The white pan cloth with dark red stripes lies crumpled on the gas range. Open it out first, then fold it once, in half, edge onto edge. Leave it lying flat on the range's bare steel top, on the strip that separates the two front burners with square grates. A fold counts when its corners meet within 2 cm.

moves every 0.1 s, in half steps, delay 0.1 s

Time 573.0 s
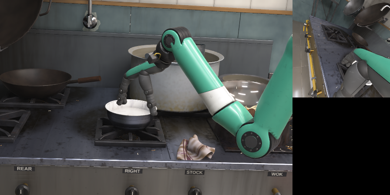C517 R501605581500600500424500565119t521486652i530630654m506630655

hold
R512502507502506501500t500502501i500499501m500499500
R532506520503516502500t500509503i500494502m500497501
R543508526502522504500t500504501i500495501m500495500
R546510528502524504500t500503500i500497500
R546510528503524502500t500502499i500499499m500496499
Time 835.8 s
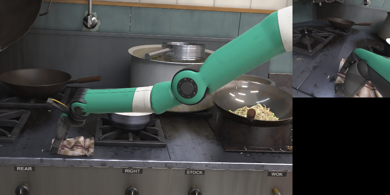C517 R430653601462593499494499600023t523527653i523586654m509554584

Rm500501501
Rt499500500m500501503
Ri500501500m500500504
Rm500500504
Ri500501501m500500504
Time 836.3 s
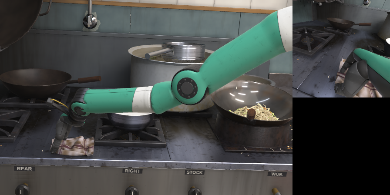C517 R430653601462593499494499600024t523527653i522587654m509554585

Rm500500503
Rt498499500m500500503
Rt498500500
Rm500500502
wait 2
R501500498
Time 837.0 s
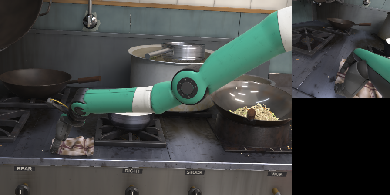C517 R430653601462593499494499600024t523526653i523587655m509554591

R502494501
R501482507m500500501
R499472513
R499470522t500496501i499506500m500500502
R498476529t500490501i499512500
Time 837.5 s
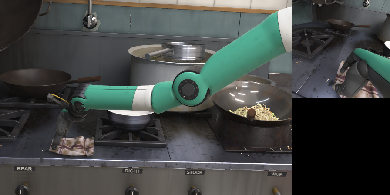C517 R430649603463593499494498600024t521526653i523588655m509554592

R498484520t500485500i499516500
Rt500487500i500513500
hold
hold
hold
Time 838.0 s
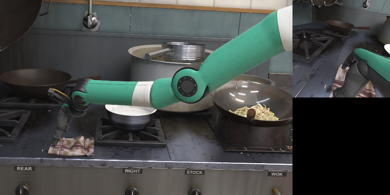C517 R430646607463593499494499600050t521510654i522606655m509554593

R500500496t500502500i500498500
R500502491t500505500i500497500m500500499
R500502491t500502500i500499500m500501500
R500502491500502500500t500504500i499496500
R501504489t500504500m500500501
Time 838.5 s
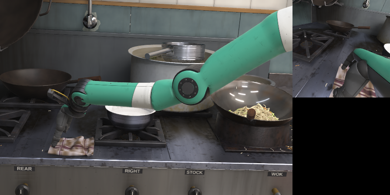C517 R430646605463593499494498600046t521513654i522604655m509555593

R501504489t500501500i500499500
R502508497t500509499i501492499m500500497
R500514500t500498500i500502500m500500499
R499516502i500503500
R501516503m500500502
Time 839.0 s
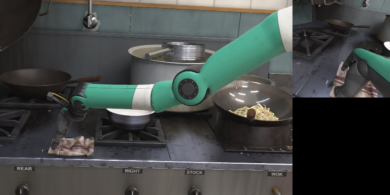C517 R430649603463593499495499600040t521517653i521600655m509555592

R501514503
R500512500
R500512500
R500512500t500497500i500502500
R501508503i500503500
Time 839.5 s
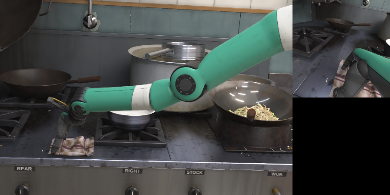C517 R430653604462593499495499600045t521513654i521603655m509555593

R502508504
R500506504t500495500i500504500
R500506504t500495500
R501506503t500493500i500504500
R502506504i500503500
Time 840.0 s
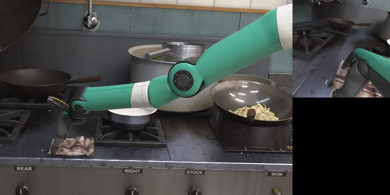C517 R430653605462593499494499600054t521507653i521608655m509555593

R502506504t500492499i500505500
R501506503t499493499
R501506503t498492499i500505500
R501504503500498500500t498493499
R502504504t498492499i500505500
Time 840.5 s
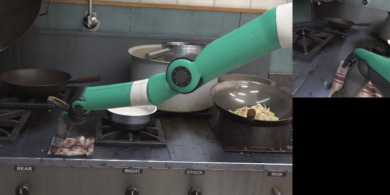C517 R430653607462593498494499600065t522499653i521614655m509555593

R502504504t498494499i500505499
R502504505t499496500i500507499
R500504504
R501504503t500500501i500505500
Ri500503500
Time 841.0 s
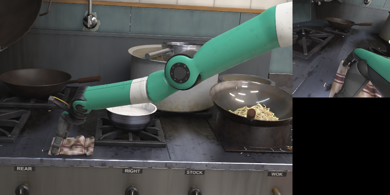C517 R430653608462593498494499600076t521492652i521622654m509555593

Rt500502501
Rt500505501i500497501m500500499
Rt500510502i500490502m500500497
Rt500516502i501484502m500499496
R503504499t500518502i501482502m500500496
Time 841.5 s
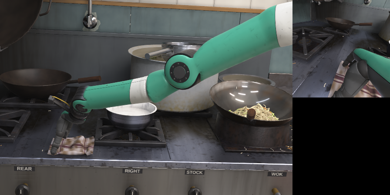C517 R429653608462593498494499600069t522497654i522617656m509555591

Rm500500496
Rt499509500i500494500m500500496
Rt498503499i499501499m500500496
Rt498498499i499505499m500500496
Rt498497499i499506499m500500496
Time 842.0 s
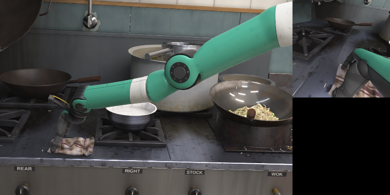C517 R429653608462592498494500600051t524509655i522605657m509554585

Rm500500496
Rt498496499i500503499m500501499
Ri500502499m500500502
Rm500500504
Rm500499505
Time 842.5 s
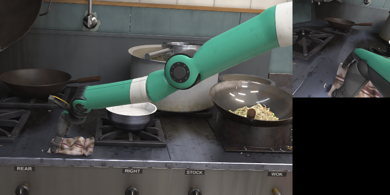C517 R429653608462592498494500600056t524506654i522611655m509555583

Rm500500504
Rm500500504
Rm500500503
Rm500500503
hold
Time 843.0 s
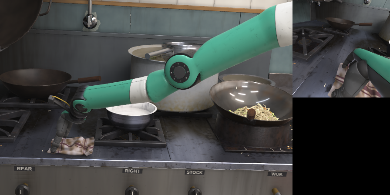C517 R429653608462592498494500600056t524506654i522611655m509554589

hold
Rm500500501
hold
Rm500500501
hold
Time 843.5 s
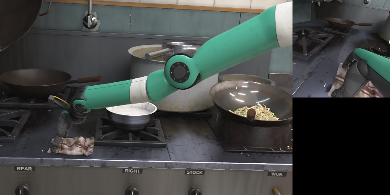C517 R429653608462592498494500600056t524506654i522611655m509554591

hold
hold
hold
hold
hold
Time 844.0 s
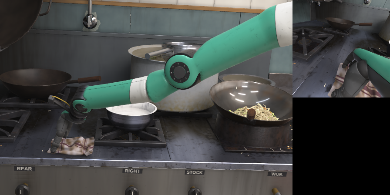C517 R429653608462592498494500600056t524506654i522611655m509554591

hold
hold
hold
hold
hold
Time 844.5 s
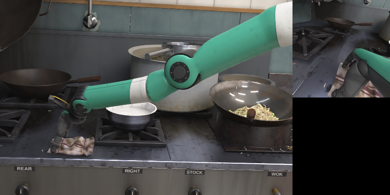C517 R429653608462592498494500600056t524506654i522611655m509554591

hold
hold
hold
hold
hold
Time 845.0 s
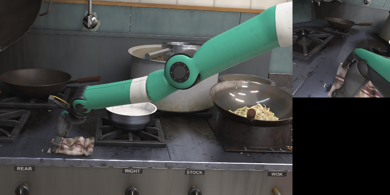C517 R429653608462592498494500600056t524506654i522611655m509554591

hold
hold
hold
hold
hold
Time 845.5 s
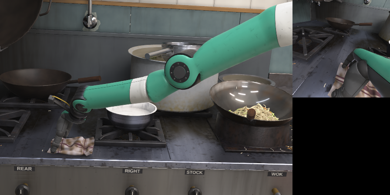C517 R429653608462592498494500600056t524506654i522611655m509554591

hold
hold
hold
hold
hold
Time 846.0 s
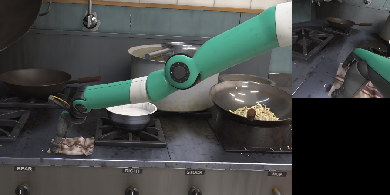C517 R429653608462592498494500600056t524506654i522611655m509554591

hold
hold
hold
hold
hold
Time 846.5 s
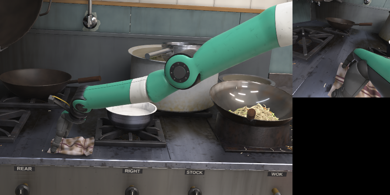C517 R429653608462592498494500600056t524506654i522611655m509554591

hold
hold
hold
hold
hold
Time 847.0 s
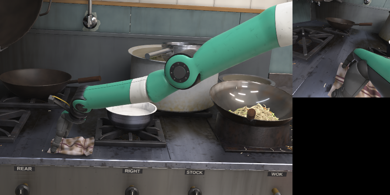C517 R429653608462592498494500600056t524506654i522611655m509554591

hold
hold
hold
hold
hold
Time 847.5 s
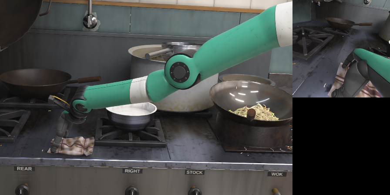C517 R429653608462592498494500600056t524506654i522611655m509554591

R503502499492500498500
R502496501485500498500
R502488501i499500500
R503484499500500500500
R501486494504500500500t499498500i499501500m500500501
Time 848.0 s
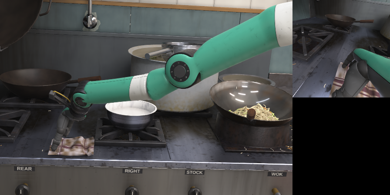C517 R430651608463592492494506600058t522505654i522612655m509554591

R500490491504500500500t499497500i500502500
R500494491504500500500t499496500i500503500m500500501
R500494491504500500500t500498500i500501500m500500501
R500496491504500500500t500505500i500496500m499500500
R500496491504500500500t500501500i500499500m500500501
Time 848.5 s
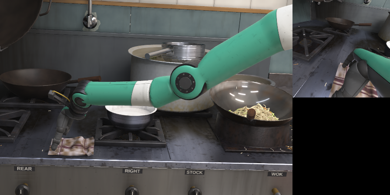C517 R430649606462593496494501600063t521501654i521614655m509554593

R500496491504500500500t500503500i500497500
R500496491504500500500t500502500i500497500m501500500
R500494491504500500500t500511500i501489500m500500497
R501496489504502500500t500502500i500498500m499500500
R500496491504502500500t500502500i500498500m500500501
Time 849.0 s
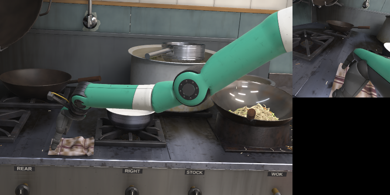C517 R430648604462593501494497600050t521509654i522605655m509554591

R499496493504500500500i500498500m500500501
R500496496t501509500i501490500m500500498
Rt500502500i500500499m500500501
Rt500507500i500495500m500500499
Rt499497500i499505500m500500501
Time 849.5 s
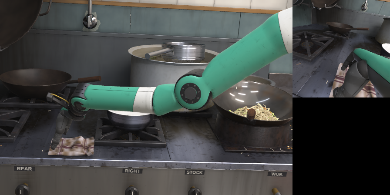C517 R430647603462593503495495600044t522513654i522601655m508554592

hold
hold
hold
hold
hold
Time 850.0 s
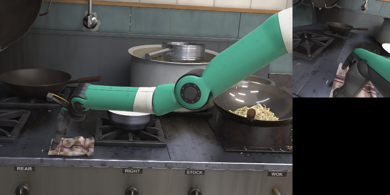C517 R430647603462593503495495600048t521511654i521605655m508554593

hold
hold
hold
hold
hold
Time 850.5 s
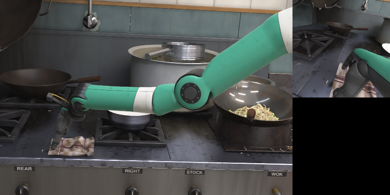C517 R430647603462593503495495600048t521511654i521605655m508554593

hold
hold
hold
hold
hold
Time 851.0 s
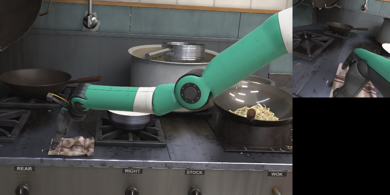C517 R430647603462593503495495600048t521511654i521605655m508554593

hold
hold
hold
hold
hold
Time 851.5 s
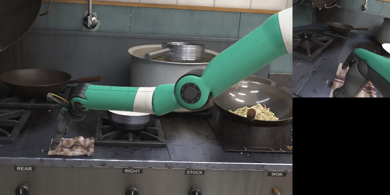C517 R430647603462593503495495600048t521511654i521605655m508554593

hold
hold
hold
hold
hold
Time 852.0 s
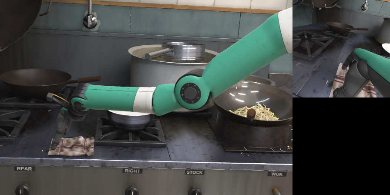C517 R430647603462593503495495600048t521511654i521605655m508554593

hold
hold
hold
hold
hold
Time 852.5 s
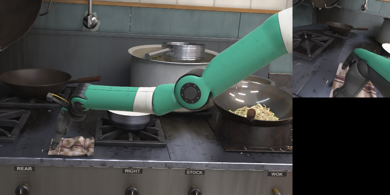C517 R430647603462593503495495600048t521511654i521605655m508554593

hold
hold
hold
hold
hold
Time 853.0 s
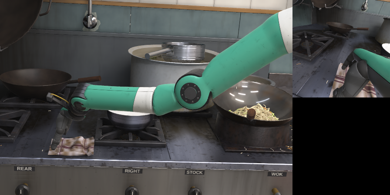C517 R430647603462593503495495600048t521511654i521605655m508554593

hold
hold
hold
hold
hold
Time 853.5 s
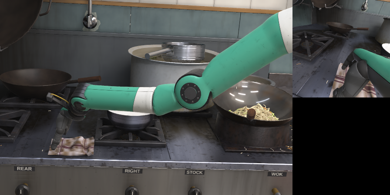C517 R430647603462593503495495600048t521511654i521605655m508554593

hold
hold
hold
hold
hold
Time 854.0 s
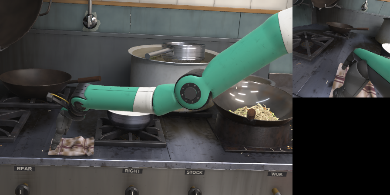C517 R430647603462593503495495600048t521511654i521605655m508554593

hold
hold
hold
hold
hold
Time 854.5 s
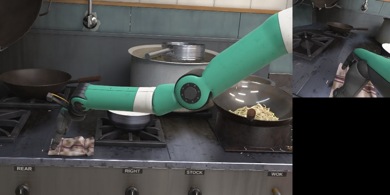C517 R430647603462593503495495600048t521511654i521605655m508554593

hold
hold
hold
hold
hold
